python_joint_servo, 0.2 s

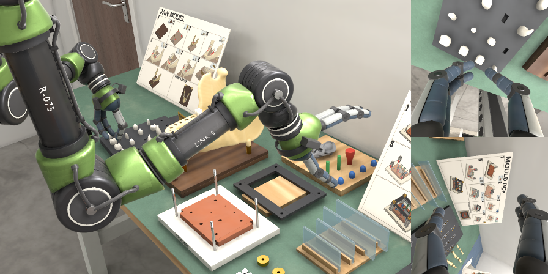R joints 12 -2 115 -3 -91 -5, 586 -334 261, 86 -18 -48, 49 -1 87, 126, tips 0 -75 146, 12 74 147, -12 74 147. L joints 37 -2 92 39 -101 76, 400 377 73, 0 0 -100, 33 -94 0, 19, tips 0 18 146, 12 -18 146, -12 -18 146. Torso joints 827. Base. Camera -93 -938 809, 45 74 -49, 82 -57 -10
right.servo_j([0.212, -0.034, 2.003, -0.055, -1.595, -0.080])
right.gripper.move(0.126)
right.move_thumb(0.000, -0.075, 0.146)
right.move_index(0.012, 0.074, 0.147)
right.move_middle(-0.012, 0.074, 0.147)
left.servo_j([0.647, -0.028, 1.604, 0.677, -1.769, 1.334])
left.gripper.move(0.019)
left.move_thumb(0.000, 0.018, 0.146)
left.move_index(0.012, -0.018, 0.146)
left.move_middle(-0.012, -0.018, 0.146)
torso.move(0.827)
base.move(0.000, 0.000, 0.000)

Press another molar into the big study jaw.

left.servo_j([0.646, -0.021, 1.556, 0.672, -1.736, 1.309])
left.move_thumb(0.000, 0.019, 0.146)
left.move_index(0.012, -0.017, 0.147)
